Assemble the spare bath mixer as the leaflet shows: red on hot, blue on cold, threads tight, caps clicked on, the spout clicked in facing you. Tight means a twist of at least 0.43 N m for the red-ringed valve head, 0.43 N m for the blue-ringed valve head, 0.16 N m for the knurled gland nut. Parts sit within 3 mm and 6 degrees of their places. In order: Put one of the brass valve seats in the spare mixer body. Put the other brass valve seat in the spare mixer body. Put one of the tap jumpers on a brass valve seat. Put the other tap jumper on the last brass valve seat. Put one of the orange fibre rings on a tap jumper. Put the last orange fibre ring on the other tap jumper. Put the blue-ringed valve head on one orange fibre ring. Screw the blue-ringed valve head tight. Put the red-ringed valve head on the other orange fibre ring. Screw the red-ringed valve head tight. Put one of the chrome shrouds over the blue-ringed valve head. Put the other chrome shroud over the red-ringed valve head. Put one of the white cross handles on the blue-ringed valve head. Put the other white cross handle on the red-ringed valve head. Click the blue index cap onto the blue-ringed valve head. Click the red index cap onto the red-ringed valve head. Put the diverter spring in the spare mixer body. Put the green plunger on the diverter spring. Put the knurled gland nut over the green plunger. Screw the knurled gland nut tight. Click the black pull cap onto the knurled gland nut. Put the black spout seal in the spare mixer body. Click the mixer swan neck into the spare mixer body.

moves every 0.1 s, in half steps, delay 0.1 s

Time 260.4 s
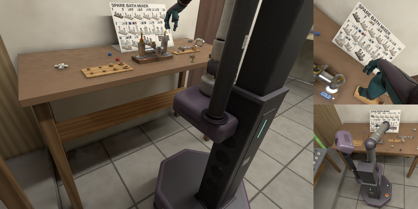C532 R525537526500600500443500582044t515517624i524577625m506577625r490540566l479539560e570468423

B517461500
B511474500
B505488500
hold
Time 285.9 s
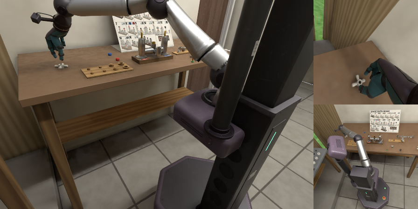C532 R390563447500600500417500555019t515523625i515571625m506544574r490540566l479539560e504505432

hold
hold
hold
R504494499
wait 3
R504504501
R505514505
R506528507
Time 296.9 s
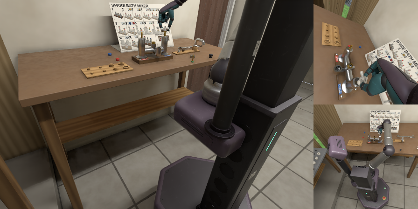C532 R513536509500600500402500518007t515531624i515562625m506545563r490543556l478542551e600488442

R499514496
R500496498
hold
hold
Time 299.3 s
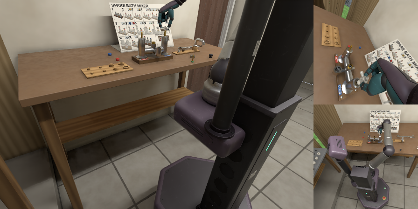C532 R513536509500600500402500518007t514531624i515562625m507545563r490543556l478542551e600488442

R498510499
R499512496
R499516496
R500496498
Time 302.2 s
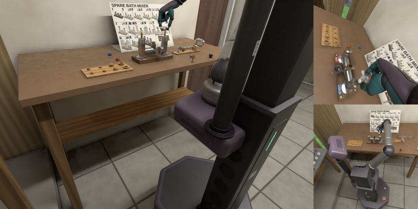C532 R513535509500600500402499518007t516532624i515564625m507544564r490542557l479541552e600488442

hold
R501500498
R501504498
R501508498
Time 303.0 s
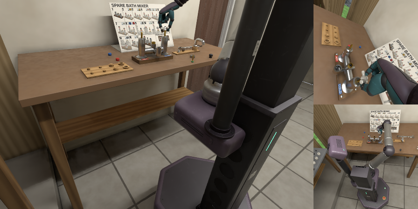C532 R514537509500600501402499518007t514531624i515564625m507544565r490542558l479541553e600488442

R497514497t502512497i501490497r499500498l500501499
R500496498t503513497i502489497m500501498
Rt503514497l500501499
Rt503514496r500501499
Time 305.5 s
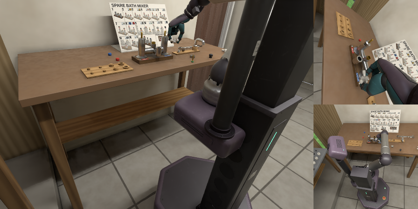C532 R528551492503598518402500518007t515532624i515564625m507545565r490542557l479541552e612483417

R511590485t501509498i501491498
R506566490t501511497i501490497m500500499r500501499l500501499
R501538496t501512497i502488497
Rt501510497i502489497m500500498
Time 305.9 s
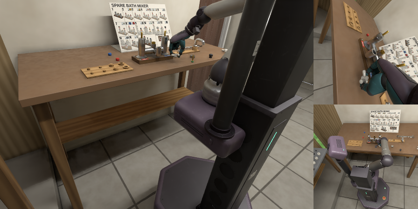C532 R530568489504598520402500518007t515532624i515564625m507545565r490542557l479541552e614485419

Rt500507499i501493499m500500499
Rm499500500l500500501
Rm500500501r500499501
Rt501507498m500500502l501499501
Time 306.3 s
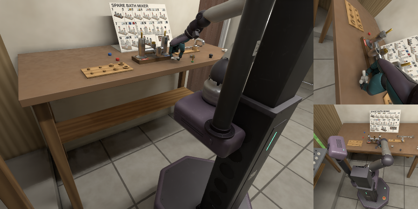C532 R530571489504598520402500518007t515532625i515564626m507545563r490543557l478542551e614485420

hold
hold
R500494500502500500500
R500492500
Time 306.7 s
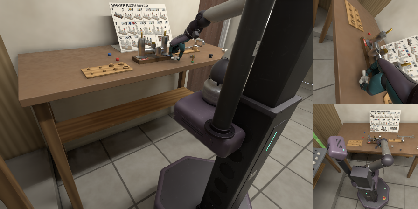C532 R530571489504598520402500518007t515532625i515564626m507545565r490542558l479541552e614485420

hold
hold
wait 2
R500500498
R500504498
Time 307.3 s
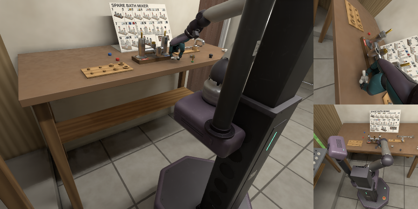C532 R530570489504598521402500518007t515532625i515564626m507545565r490542558l479541552e614485419

R500506498
R500506500
R500504500
R502504500
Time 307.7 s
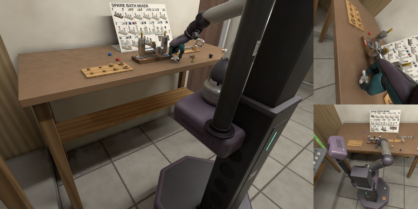C532 R530572489504598521402500518007t515532625i515564626m507545565r490542558l479541552e614485420

R501502498
R501502498
R500502498
hold
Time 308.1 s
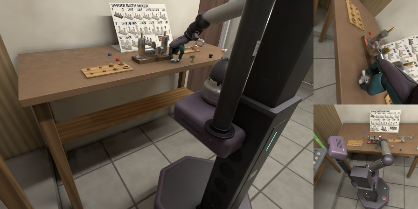C532 R530573489504598521402500518007t515532625i515564626m507545565r490542558l479541552e614486421

hold
R500498500t500508498i501492498
Rt500509497i501491497
Rt501511497i502489497m500500499r500501499l500501499
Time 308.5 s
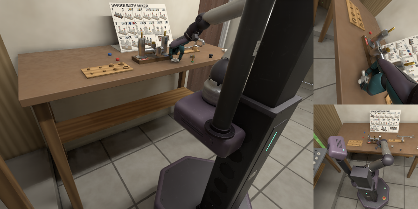C532 R530573489504598521402500518007t515532625i515563625m507545565r490542558l479541552e614486421

Rt501512496i502488496
Rt501514496i502487496m500500498
Rt500511497i501490497m500500499r500500499
Rt500504499i500497499m500500501r500499500
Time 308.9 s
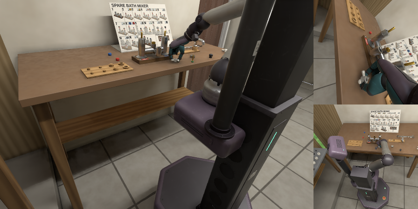C532 R530573489504598521402500518007t515532624i515563625m507545563r490543557l478542551e614486421

Rt500499500i500501500m500500501
Rt500496500i500503500r500500501
Rt500494500i500505500
Rt500491500i500508500m500501503r500500503l500499501
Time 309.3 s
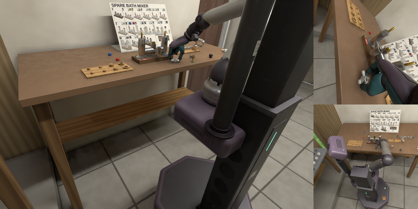C532 R530573489504598521402500518011t515529624i515566625m507545564r490542557l478542551e614486421

Rt500491500i500509500m500501504r500499504l501497503
Rt501492500i500507500m499500506l501498506
Ri500505500m499499505l500499504
Rt501499500i500500501m500498506r500499505l500500505
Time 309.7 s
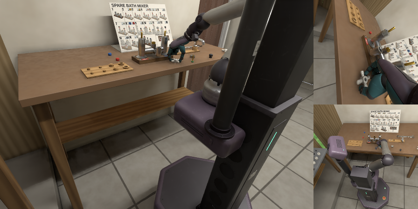C532 R530573489504598521402500518023t515521624i515573625m506545569r490541561l479539556e614486421

R500496500498500500500t500507499i500496500
R500496500488500503500t501514498i501490498m500500499r500500501l501500500
R502496501476500503500t501517497i502486497m500500497r500500497l501500497
R501494504466500506500i502488498m500500497
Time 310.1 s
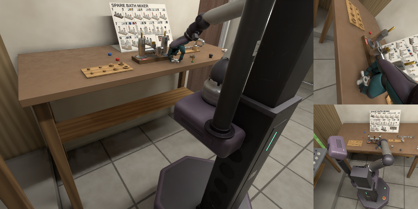C532 R530574489503598518402500518011t516529623i516568624m506544572r490541564l479539558e614486422

R501492506464500506500t499491502i499505502m500500502r500500502l500500502
R501492504475500506500t499488502i498507502m500500502r500500502l500500502
Rt499487502i498508501m500500502
R500494500494500501500t500495500i499503500m500500502r500500502l500500501
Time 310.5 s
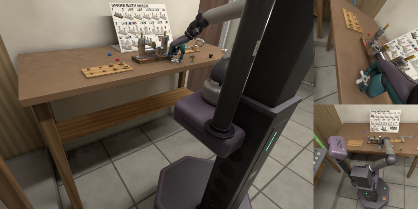C532 R530573489500600501402500518020t515522625i515571626m506543573r490541564l479539558e617491429

Rt500501500i500499500
Rl500500501
hold
Rt500506500i500494500
R500496498500496500500i500493500
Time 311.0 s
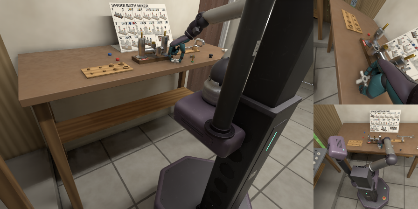C532 R530573489500600500402500518019t515523625i515571626m506543574r490540566l479539559e617491429

R498496499502494500500t500505500i500493500
Rt500505500i501493500
R498496499t500505500i501493500
hold
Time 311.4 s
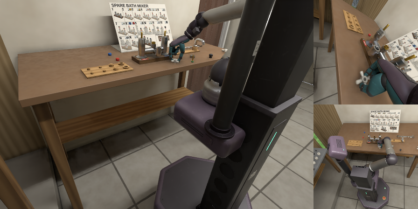C532 R530573489500600500401500516009t515529625i515563626m506543574r490540566l479539559e617492430

Rt500506498i501492497m500500499r500500499
Rt501512496i502486495m500500497r500500497l500500498
Rt502518494i503482493l501500497
R500488500m500500497r500500497
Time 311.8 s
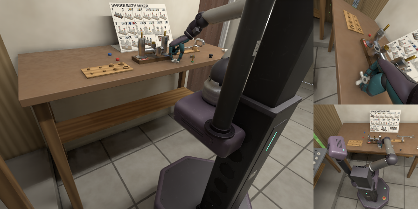C532 R530573489500600500401500516008t515529625i516561626m506544573r490541565l479539559e617492430

R500476500t502518494m500500497r500500497l501501497
R500460500t501513496i502487496m500500497
R498446500t501508498i501492498m500500497r499500497l500500498
R495430503m500500497r499500497l500500498
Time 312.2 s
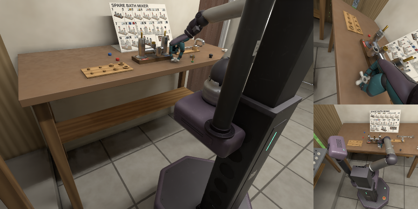C532 R530571490500600500401500516007t515530624i516561626m507544569r491540561l479540555e617491429

R492416508m500500497l500500498
R487400515m500500497r500501498l500501498
R480386521
R472372531
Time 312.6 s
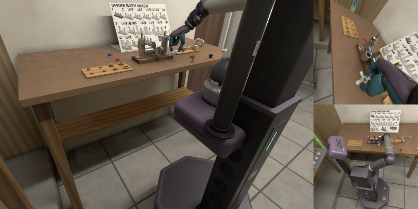C532 R529560491500600501401500516007t515530624i516562626m507544566r490540558l479540553e615488426

R464364541498502500500m500501499r500501499l500501499
R453360554
R443370565
R442412567500502500500
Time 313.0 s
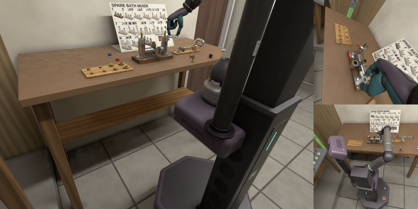C532 R523540497500600500401500517008t515530624i516562626m507545564r490542557l478541552e608485429

R445460562
R461504544t501509498i501490497m500500499r500501499
R477524526502502500500e491514533
R492524510t501510498i501489497
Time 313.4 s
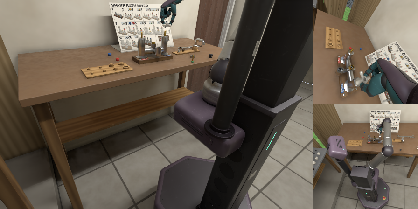C532 R515530507500600499401500517008t515530624i516562626m507545564r490542557l478542552e599486439

Rl500500499
hold
hold
hold
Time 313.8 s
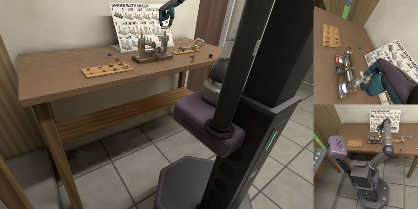C532 R514534509500600500402500518008t515530625i515561626m507545563r490543556l478542551e599487441

hold
hold
hold
R501498496
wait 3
R500498498
hold
R498500499
R498504499
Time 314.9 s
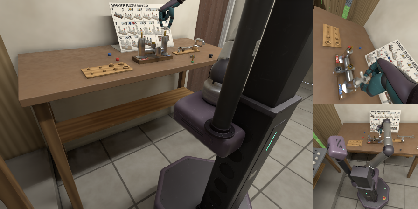C532 R514534508500600500402500518008t515530625i515561626m507545563r490543556l478542551e599487441

R500508498
R500512500
R502512500
R501514498
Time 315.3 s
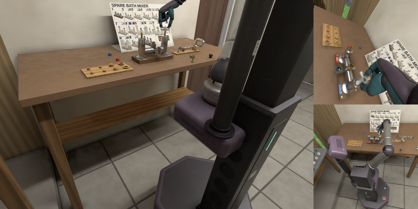C532 R513535508500600500402500518008t515530625i515561626m507545563r490543556l478542551e600487441

R500514498
R500514498t502512497
R500512498
R500512498
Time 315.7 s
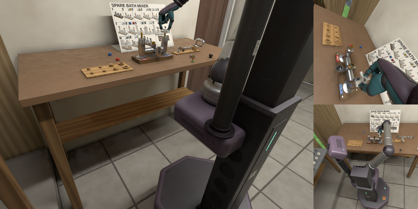C532 R513538509500600500402500518008t516529625i515561626m507545563r490543556l478542551e600487441

R500512498
R500510498
R500510498
R501508498
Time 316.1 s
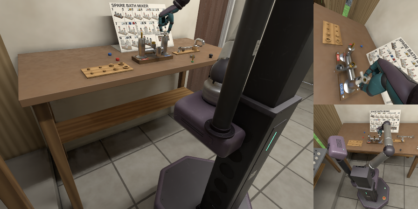C532 R513541509500600500402500518008t516529625i515561626m507545563r490543556l478542551e600488442

R500506498
R500502498
hold
R500502498
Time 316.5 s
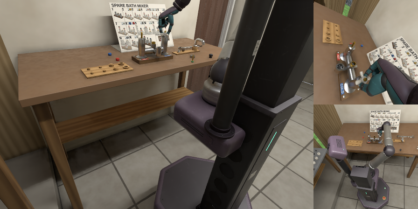C532 R513542509500600500402500518008t516529625i515561626m507545563r490543556l478542551e601488442

R500502498
Rt500513496i502489496
Rt500515495i502487495
Rt500516495i502485495
Rt501518494i503484494
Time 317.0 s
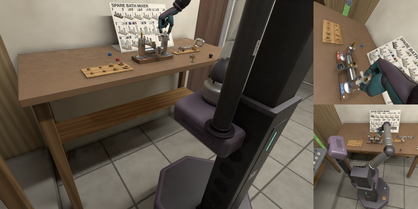C532 R513543509500600500402500518008t516529624i516560625m507545563r490543556l478542551e601488442

Rt501519494
Rt501518494
R500496498
hold
hold
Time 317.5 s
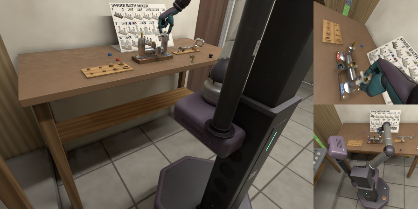C532 R513543509500600500402500518008t516529624i516560625m507545563r490543556l478542551e601488442

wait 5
Rt501517495
Rt500508498i501493498
R501498498t500499500i500501500
Rt500498500i500502500
Rt500496500i500504500
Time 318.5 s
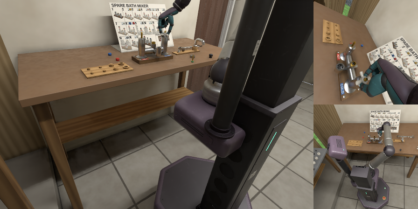C532 R513543508500600500402500518009t516528624i516561626m507545563r490543556l478542551e601488442

Rt500493500i500510500m500500502r500499502l500499502
Rt499493500i499509500m500497504r500497504l500499503
Rt499498500i499506500m500498508r500498506l501497504
Rm500499507r500499504l501499505
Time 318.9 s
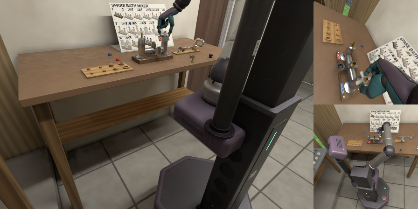C532 R513543508500600500402500518019t515522624i516570626m507544565r490541558l478541552e601488442

Rm499501506
Rt500501500m499501504r500500502l500500503
R500486498r500500502
R500472498r500500502l500500502
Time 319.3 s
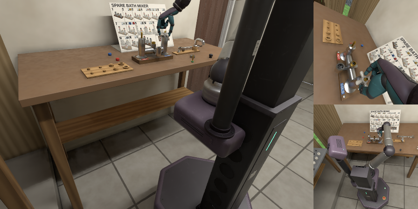C532 R513543508500600500402500518019t515523624i515571626m506543573r490540562l478539557e601488442

R507444503500502500500r500500502
R518418506500504500500i500499500r500500502l501500501
R548402520500512500500
R582400534500522500500
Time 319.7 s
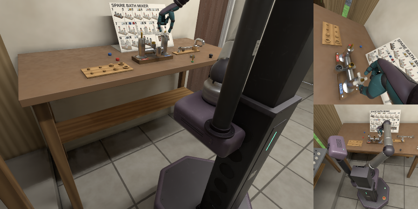C532 R515534509500600500402500519019t515523624i515571626m506543574r490540565l479539559e600486440

R616418549500530500500
R639442560500536500500
R653468565500540500500e536506477
R658488568500542500500e537512483
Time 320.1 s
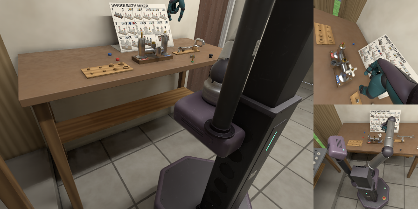C532 R529523516500600500405500532019t515523624i515571626m506543574r490540566l479539559e601485435

R658504568500542500500
R658518568500540500500
R658524568500540500500
R655532567500540500500
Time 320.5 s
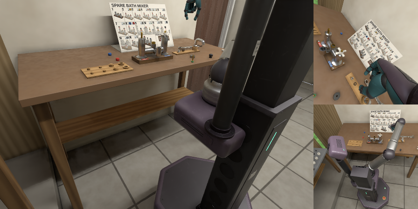C532 R554523527500600500415500553019t515523624i515571626m506543574r490540566l479539559e607487433

R655538567500540500500
R653544565500540500500
R651550565501540498500e534538523
R648556564501540498500
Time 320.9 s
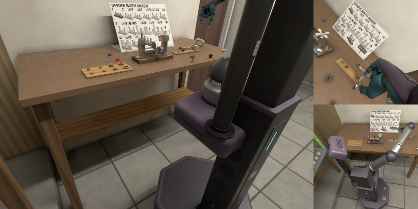C532 R582531540499600500431500572019t515523624i515571626m506543574r490540566l479539559e613492436

R646562563501540498500
R642568561500538500500
R637574560500536500500
R631584558502534500500
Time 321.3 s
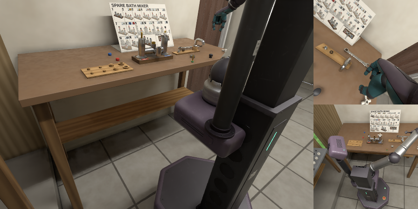C532 R605541550499600500447500585019t515523624i515571626m506543574r490540566l479539559e618500442

R617590551501532498500
R596590541501526498500
R568580529501520498500
R543566517
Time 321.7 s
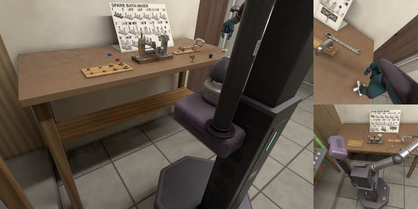C532 R621554558499600500461500592019t515523624i515571626m506543574r490540566l479539559e620507447

R522546507e516526507
R509526502500502500500
hold
hold
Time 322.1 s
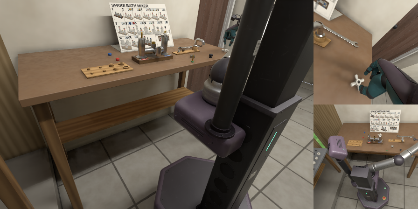C532 R627563560500600500466500594019t515523624i515571626m506543574r490540566l479539559e623512448

hold
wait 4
R497494497
hold
hold
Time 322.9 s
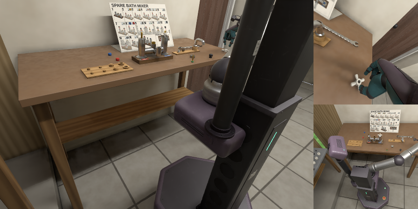C532 R627563560500600500466500594019t515523624i515571626m506543574r490540566l479539559e623512449

R500496498
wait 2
R500514498
R500530498
R501544498
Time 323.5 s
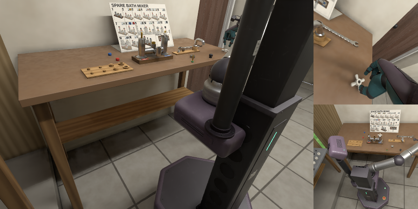C532 R627564560500600500466500594019t515523624i515571626m506543574r490540566l479539559e623512449

R501546498
R500540498
R498530499
hold
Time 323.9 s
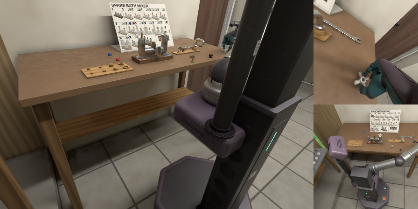C532 R627572560500600500466500594019t515523624i515571626m506543574r490540566l479539559e625514448

R499506496
hold
hold
R500498498
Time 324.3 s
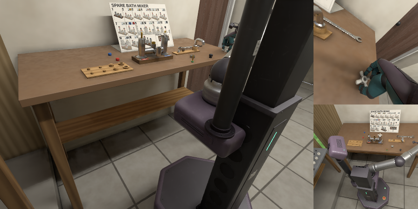C532 R627574560500600500466500594019t515523624i515571626m506543574r490540566l479539559e625515448

hold
Rt500505500i500494500
hold
Ri500494500
Rt500504500i500493499
Rt500504500i500493499
